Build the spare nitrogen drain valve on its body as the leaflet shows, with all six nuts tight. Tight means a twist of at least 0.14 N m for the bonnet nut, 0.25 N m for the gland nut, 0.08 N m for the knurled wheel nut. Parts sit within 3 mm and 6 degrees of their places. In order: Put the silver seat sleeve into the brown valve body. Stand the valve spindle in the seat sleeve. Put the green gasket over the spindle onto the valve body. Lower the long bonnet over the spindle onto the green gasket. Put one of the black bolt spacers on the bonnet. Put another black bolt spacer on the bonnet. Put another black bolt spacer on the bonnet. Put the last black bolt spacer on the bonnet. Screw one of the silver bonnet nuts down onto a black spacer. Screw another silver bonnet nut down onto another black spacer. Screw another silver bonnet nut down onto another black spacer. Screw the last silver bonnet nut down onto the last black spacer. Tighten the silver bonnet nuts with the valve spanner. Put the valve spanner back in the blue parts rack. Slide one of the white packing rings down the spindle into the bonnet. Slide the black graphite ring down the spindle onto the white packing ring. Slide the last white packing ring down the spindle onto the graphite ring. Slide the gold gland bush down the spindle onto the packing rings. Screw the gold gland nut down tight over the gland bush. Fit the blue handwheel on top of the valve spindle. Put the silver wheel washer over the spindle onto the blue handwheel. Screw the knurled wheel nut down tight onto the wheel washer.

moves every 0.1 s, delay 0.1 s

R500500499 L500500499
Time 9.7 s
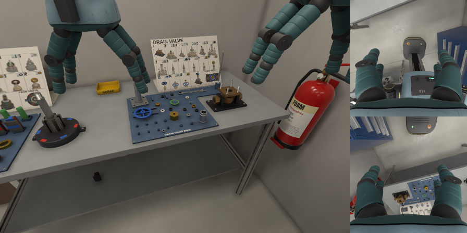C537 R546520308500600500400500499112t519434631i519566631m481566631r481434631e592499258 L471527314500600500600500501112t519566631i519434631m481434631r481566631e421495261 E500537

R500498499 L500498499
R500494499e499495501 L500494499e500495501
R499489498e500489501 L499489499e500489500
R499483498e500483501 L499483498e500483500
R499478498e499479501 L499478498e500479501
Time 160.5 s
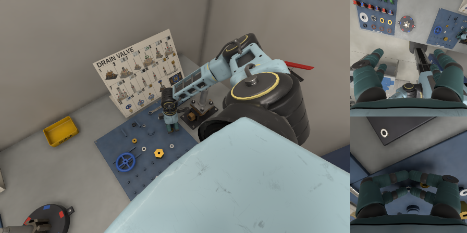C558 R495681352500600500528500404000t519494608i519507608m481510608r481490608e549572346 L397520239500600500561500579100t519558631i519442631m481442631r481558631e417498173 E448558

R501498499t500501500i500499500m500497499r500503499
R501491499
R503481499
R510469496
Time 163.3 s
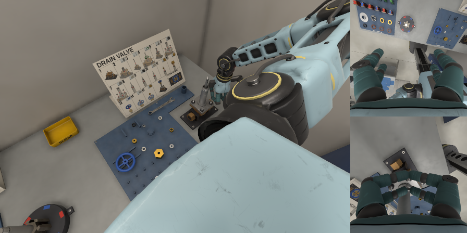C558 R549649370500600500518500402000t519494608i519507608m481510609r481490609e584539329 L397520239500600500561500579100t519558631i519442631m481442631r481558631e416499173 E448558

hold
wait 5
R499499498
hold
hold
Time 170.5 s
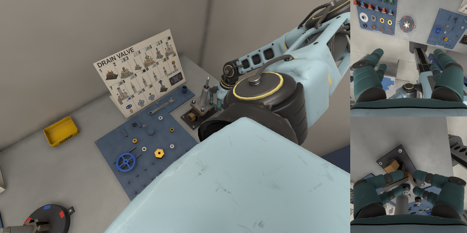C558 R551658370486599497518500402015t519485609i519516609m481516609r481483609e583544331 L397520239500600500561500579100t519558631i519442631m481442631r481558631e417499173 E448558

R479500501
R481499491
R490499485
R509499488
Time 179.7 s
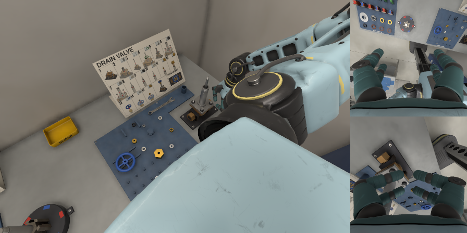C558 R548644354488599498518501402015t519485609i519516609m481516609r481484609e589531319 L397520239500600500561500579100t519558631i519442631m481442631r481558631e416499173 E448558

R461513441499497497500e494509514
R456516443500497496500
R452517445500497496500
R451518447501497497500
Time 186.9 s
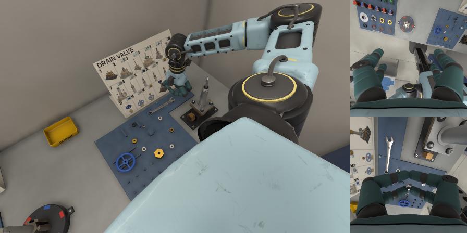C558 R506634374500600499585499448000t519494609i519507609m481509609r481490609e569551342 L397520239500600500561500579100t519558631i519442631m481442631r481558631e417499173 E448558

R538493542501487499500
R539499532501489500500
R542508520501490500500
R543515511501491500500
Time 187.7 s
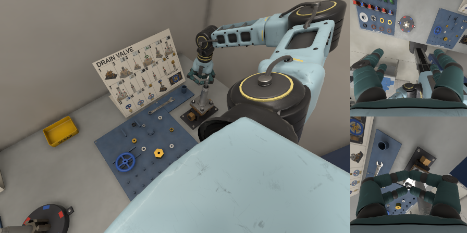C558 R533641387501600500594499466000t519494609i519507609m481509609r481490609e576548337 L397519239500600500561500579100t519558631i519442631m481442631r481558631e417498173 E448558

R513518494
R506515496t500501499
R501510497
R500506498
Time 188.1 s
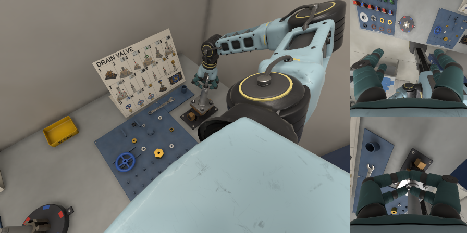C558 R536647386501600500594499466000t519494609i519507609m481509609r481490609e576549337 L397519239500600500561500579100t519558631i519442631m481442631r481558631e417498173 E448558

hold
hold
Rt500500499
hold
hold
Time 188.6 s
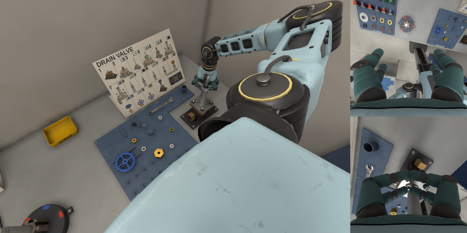C558 R536648386501600500594499466000t519493608i519507609m481509609r481490609e576549337 L397519239500600500561500579100t519558631i519442631m481442631r481558631e417498173 E448558

hold
Rt500501500i500499499
R499498498t500502500i500498499
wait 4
Rt500501499i500499499
hold
hold
hold
R500505497
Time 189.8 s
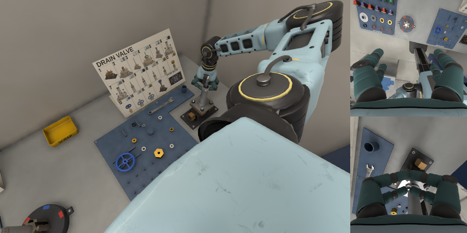C558 R536648386501600500594499466000t519494609i519507609m481509609r481490609e576549337 L397519239500600500561500579100t519558631i519442631m481442631r481558631e417498173 E448558

R500510496
R500512496500499500500
R500511497
R500509498
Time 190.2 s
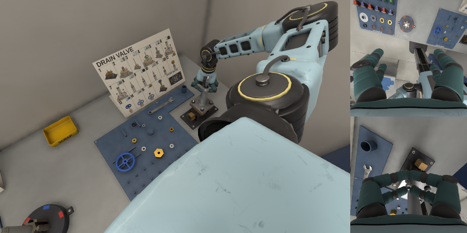C558 R536652385501600500594499467000t519494609i519507609m481509609r481490609e575550338 L397519239500600500561500579100t519558631i519442631m481442631r481558631e417498173 E448558

R500507498
hold
hold
Ri500498499
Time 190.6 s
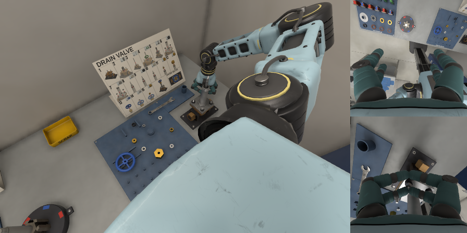C558 R536654385501600500594499467000t519494609i519507609m481507608r481493608e574551339 L397519239500600500561500579100t519558631i519442631m481442631r481558631e417498173 E448558

Rm500499500
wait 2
Rt500498499i500501499m500501500r500499500
Rt500493500i500506500m500506501r500495501
Rt500490500i500509500m500509501r500492501
Rt500492501m500509501r500491501
hold
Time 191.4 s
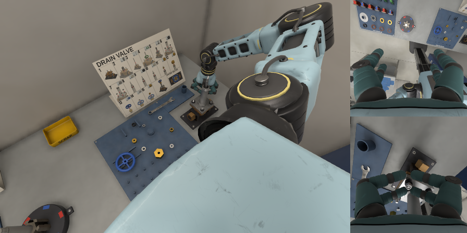C558 R536654385501600500594499467012t519485609i519514609m481514609r481487609e574551339 L397519239500600500561500579100t519558631i519442631m481442631r481558631e417498173 E448558

hold
Rm500501500r500499500
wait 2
R501498499m500499500r500501500
R501497500
R502499503497500502500
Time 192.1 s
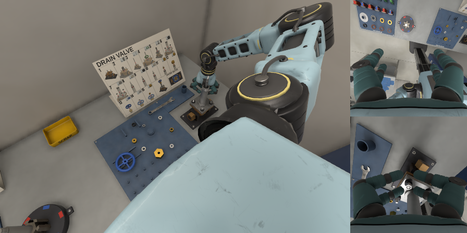C558 R536654385501600500594499467016t519484609i519516609m481516609r481484609e574551339 L397519239500600500561500579100t519558631i519442631m481442631r481558631e417498173 E448558

R502502507493500504500
R499508509490500505500
R495511506490500504500e478510513
R491509494
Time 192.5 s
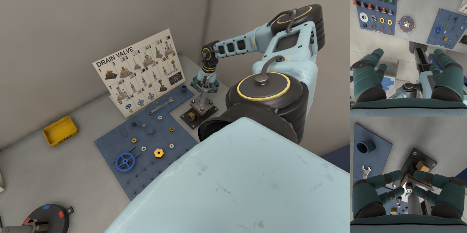C558 R536656387496599489594500467016t519484609i519516609m481516609r481484609e569554342 L397519239500600500561500579100t519558631i519442631m481442631r481558631e417498173 E448558

R491503481
R500500477
R508499483500501501500
R514498501
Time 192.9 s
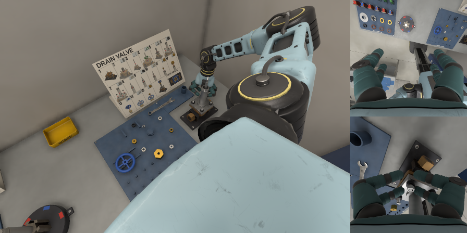C558 R535658382495599487594500467016t519484609i519516609m481516609r481484609e570553341 L397520239500600500561500579100t519558631i519442631m481442631r481558631e416499172 E448558

R512499516
R501500520
R493500514r500503499
R487500496
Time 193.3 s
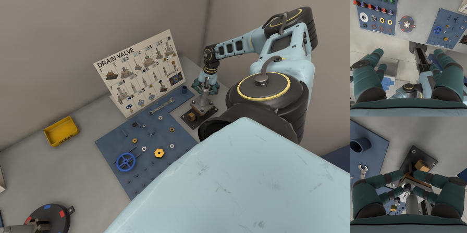C558 R536658387495599487594501466016t519484609i519516609m481516609r481484609e568555342 L397520239500600500561500579100t519558631i519442631m481442631r481558631e417498173 E448558

R488499481r500501500
R499498477
R507498484
R514498501
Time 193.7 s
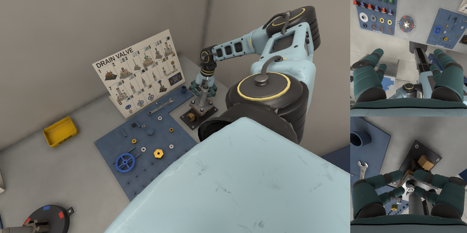C558 R535658382495599487594501466016t519484609i519516609m481516609r481485609e570553341 L397520239500600500561500579100t519558631i519442631m481442631r481558631e416499172 E448558

R512499516
R502500520
R493501514
R487500497
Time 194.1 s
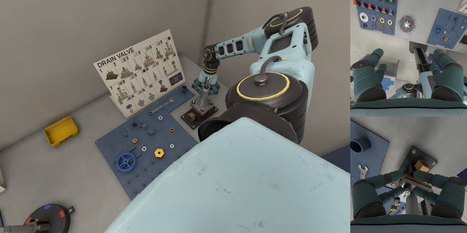C558 R537658387495599487594501466016t519484609i519516609m481516609r481484610e568555342 L397520239500600500561500579100t519558631i519442631m481442631r481558631e417498172 E448558

R488499481
R499498477
R507499483
R514499501
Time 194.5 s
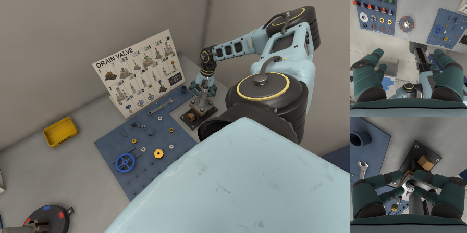C558 R535658382495599487594501466016t519484609i519516609m481516609r481484609e570553341 L397520239500600500561500579100t519558631i519442631m481442631r481558631e416499172 E448558

R512499516
R502500520
R493500514
R487500496
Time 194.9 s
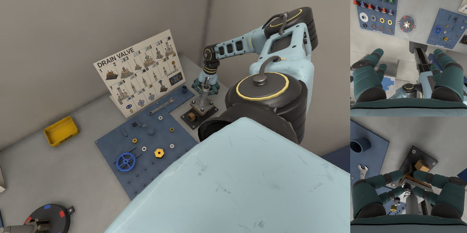C558 R537658387495599487594501466016t519484609i519516609m481516609r481484610e568555342 L397520239500600500561500579100t519558631i519442631m481442631r481558631e417498172 E448558

R488499481
R499498478
R507498484
R514499501
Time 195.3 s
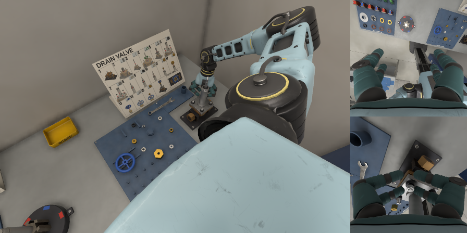C558 R535658382495599487594501466016t519484609i519516609m481516609r481484609e570553341 L397520239500600500561500579100t519558631i519442631m481442631r481558631e416499172 E448558

R512500516
R502500520
R493500514
R487500497
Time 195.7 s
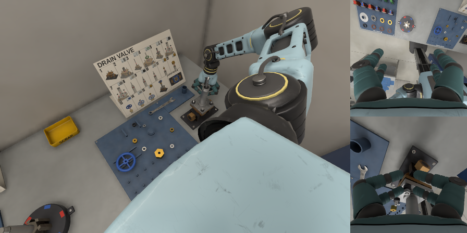C558 R537658387495599487594501466016t519484609i519516609m481516609r481484610e568555342 L397520239500600500561500579100t519558631i519442631m481442631r481558631e417498172 E448558

R488499481
R499498477
R507498483
R514499501
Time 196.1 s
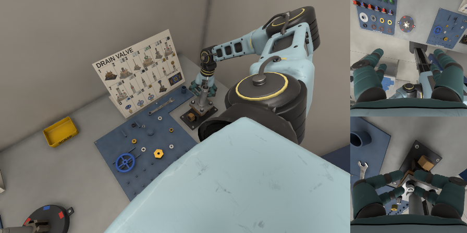C558 R535658382495599487594501466016t519484609i519516609m481516609r481484609e570553341 L397520239500600500561500579100t519558631i519442631m481442631r481558631e416499172 E448558

R512499516
R502500520
R493500514
R487500496
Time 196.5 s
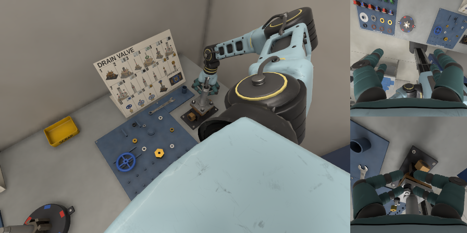C558 R537658387495599487594501466016t519484609i519516609m481516609r481484610e568555342 L397520239500600500561500579100t519558631i519442631m481442631r481558631e417498172 E448558

R488499481
R498498478
R507499484
R514499501
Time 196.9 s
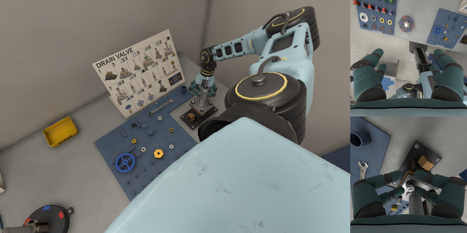C558 R535658382495599487594501466016t519484609i519516609m481516609r481484609e570553341 L397520239500600500561500579100t519558631i519442631m481442631r481558631e416499172 E448558

R513499516
R502500520
R493500514
R486500496
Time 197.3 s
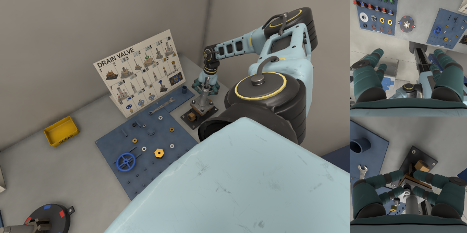C558 R537659387495599487594501466016t519484609i519516609m481516609r481484610e568555342 L397520239500600500561500579100t519558631i519442631m481442631r481558631e417498172 E448558

R488499481
R499498477
R507499481
R510499490
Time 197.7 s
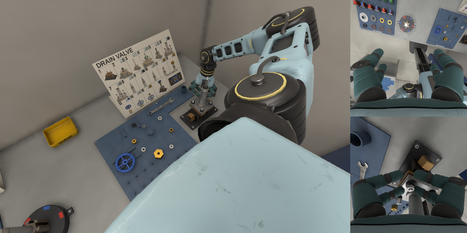C558 R535658382495599487594501466016t519484609i519516609m481516609r481484609e570553341 L397520239500600500561500579100t519558631i519442631m481442631r481558631e416499172 E448558

hold
hold
hold
hold
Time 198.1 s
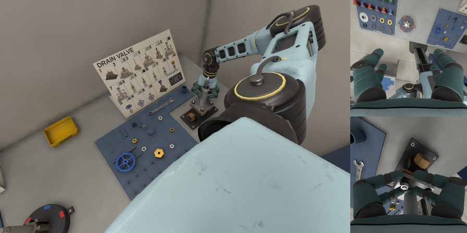C558 R537659381495599487594501466016t519484609i519516609m481516609r481484609e571553340 L397520239500600500561500579100t519558631i519442631m481442631r481558631e417498172 E448558

R504499509
R506498519
R500499521
R493500514r500503498
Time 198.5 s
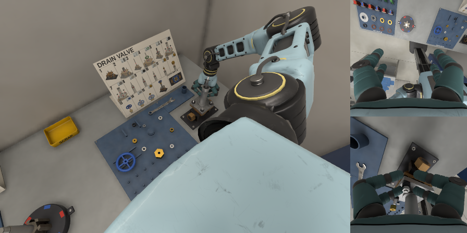C558 R538658387495599487594501466016t519484609i519516609m481516609r481483610e569555343 L397520239500600500561500579100t519558631i519442631m481442631r481558631e417499173 E448558

R487500497
R489499482
R499498478
R507499483
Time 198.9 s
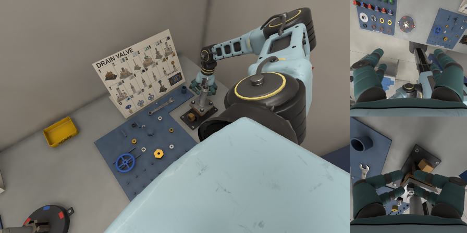C558 R534659383494599487594501466016t519484609i519516609m481517610r481485609e569554341 L397520239500600500561500579100t519558631i519442631m481442631r481558631e416498172 E448558

R513499501
R512499516
R502500520
R493500514r500502499
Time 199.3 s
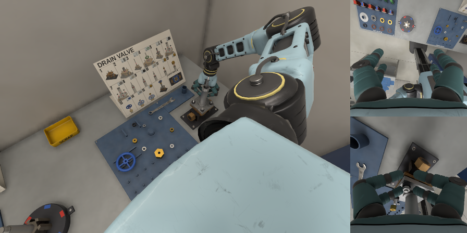C558 R538658387495599487594500466016t519484609i519516609m481516609r481483610e569555343 L397520239500600500561500579100t519558631i519442631m481442631r481558631e417499173 E448558

R487500496
R489499481
R499498477
R507499483
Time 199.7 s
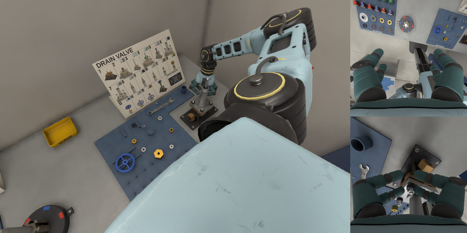C558 R534659383494599487594501466016t519484609i519516609m481517610r481484609e569554341 L397520239500600500561500579100t519558631i519442631m481442631r481558631e416499172 E448558

R513499501
R512500516
R502500520
R493500514
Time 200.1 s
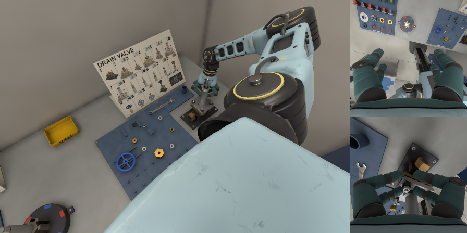C558 R538659386495599487594501466016t519484609i519516609m481516609r481483610e569555342 L397520239500600500561500579100t519558631i519442631m481442631r481558631e417498173 E448558

R487500497
R488499481
R499498477
R507499483
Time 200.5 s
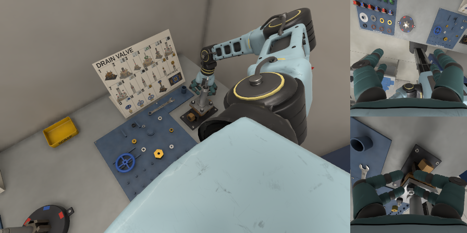C558 R534659383494599487594501466016t519484609i519516609m481517609r481484609e569554341 L397520239500600500561500579100t519558631i519442631m481442631r481558631e416499172 E448558

R514499501
R512499516
R502500520
R493500514
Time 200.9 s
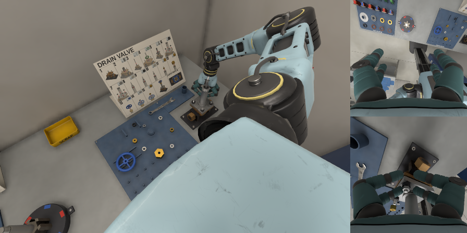C558 R538659386495599487594500466016t519484609i519516609m481516609r481483610e569555342 L397520239500600500561500579100t519558631i519442631m481442631r481558631e417498173 E448558

R487500497
R488499482
R499498477
R507499482
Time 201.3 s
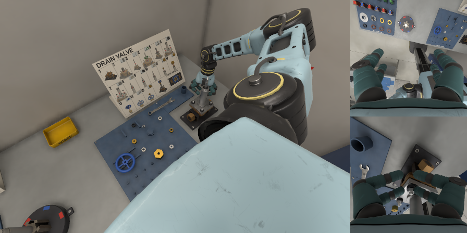C558 R534659383494599487594501466016t519484609i519516609m481517610r481484609e569554341 L397520239500600500561500579100t519558631i519442631m481442631r481558631e416499172 E448558

R514499501
R512499516
R502500520
R493500514
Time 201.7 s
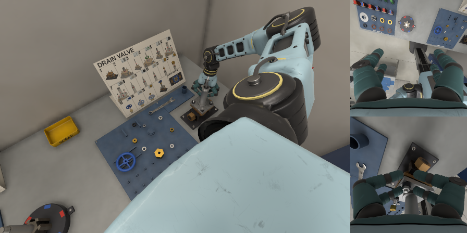C558 R538659386495599487594501466016t519484609i519516609m481516609r481483610e569555342 L397520239500600500561500579100t519558631i519442631m481442631r481558631e417498173 E448558

R487500497
R488499482
R499499478
R507499483
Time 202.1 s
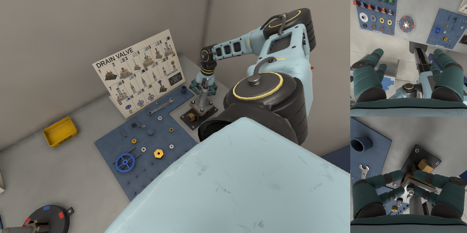C558 R534659383494599487594501466016t519484609i519516609m481517609r481484609e569554341 L397520239500600500561500579100t519558631i519442631m481442631r481558631e416499172 E448558

R513499501
R512499516
R502500520
R493500514
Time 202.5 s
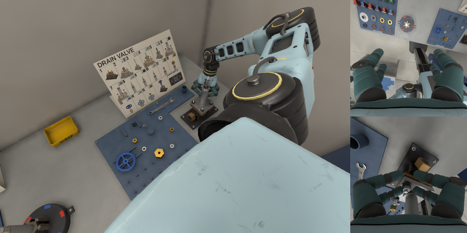C558 R538659387495599487594501466016t519484609i519516609m481516609r481483610e569555343 L397520239500600500561500579100t519558631i519442631m481442631r481558631e417498173 E448558

R487500496
R489499481
R498498477
R507499483
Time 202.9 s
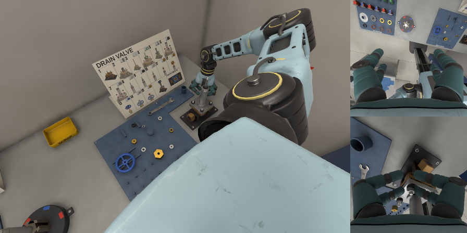C558 R534659383494599487594501466016t519484609i519516609m481517609r481484609e569554341 L397520239500600500561500579100t519558631i519442631m481442631r481558631e416499172 E448558

R513499501
R512500516
R502500520
R494501514
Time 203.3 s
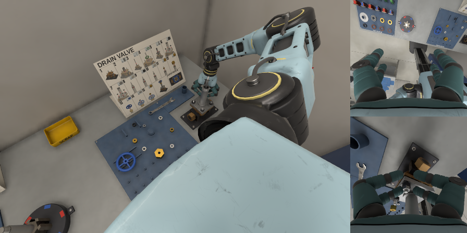C558 R538659386495599487594501466016t519484609i519516609m481516609r481483610e569555342 L397520239500600500561500579100t519558631i519442631m481442631r481558631e417498173 E448558

R488500497
R488499482
R498497477
R507498483
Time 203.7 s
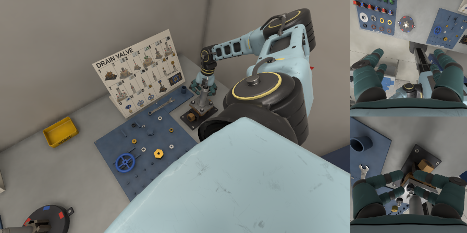C558 R534659383494599487594501466016t519484609i519516609m481517609r481484609e569554341 L397520239500600500561500579100t519558631i519442631m481442631r481558631e416499172 E448558

R514499501
R512500516
R502500520
R494501515
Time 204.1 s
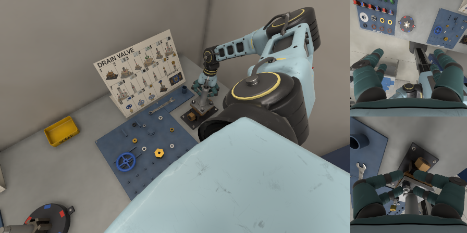C558 R538659386495599487594501466016t519484609i519516609m481516609r481483609e569555342 L397520239500600500561500579100t519558631i519442631m481442631r481558631e417498173 E448558

R491500508
hold
hold
hold
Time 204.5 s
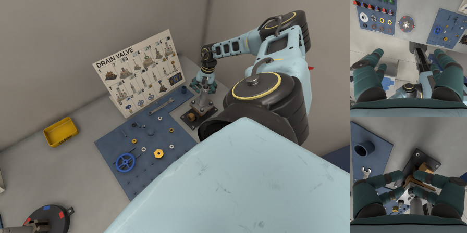C558 R535659388495599487594501466016t519484609i519516609m481516609r481484609e567556342 L397520239500600500561500579100t519558631i519442631m481442631r481558631e417499172 E448558

R500499498
R500498499
R500491499
R500482499
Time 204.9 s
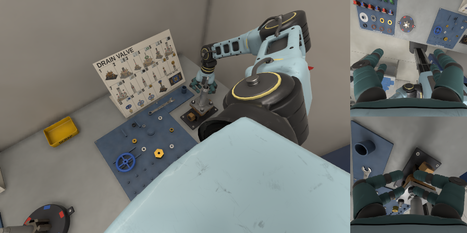C558 R535658388495599487594501466016t519484609i519516609m481516609r481484609e567556342 L397520239500600500561500579100t519558631i519442631m481442631r481558631e417498172 E448558

R497475499
R491473499
R480476500
R468481500
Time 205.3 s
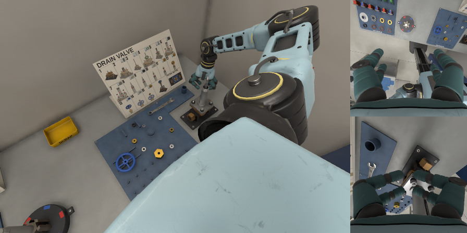C558 R532649389495599487594501466016t519484609i519516609m481516609r481484609e570553342 L397520239500600500561500579100t519558631i519442631m481442631r481558631e417499173 E448558

R454488497501502499500
R443494493501504499500
R438501484502506499500
R437507475503508499500
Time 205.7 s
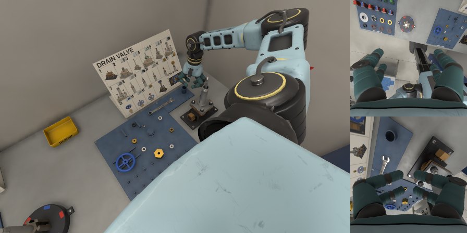C558 R514647386495599488593500462016t519484609i519516609m481516609r481484609e564556344 L397520239500600500561500579100t519558631i519442631m481442631r481558631e417498172 E448558

R438512467504509499500
R441517461505510499500
R444522458505510498500
R446526458504510498500e462520507
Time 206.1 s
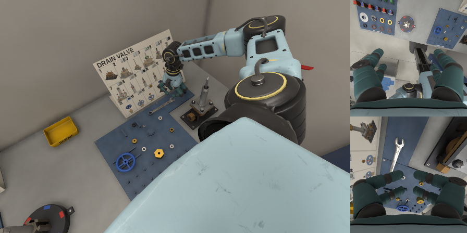C558 R492653375497600494588500452016t519484609i519516609m481516609r481484609e555562347 L397520239500600500561500579100t519558631i519442631m481442631r481558631e417498173 E448558

R447528459504510498500
R450529462504509498500
R456529465503508499500
R462528469502506499500
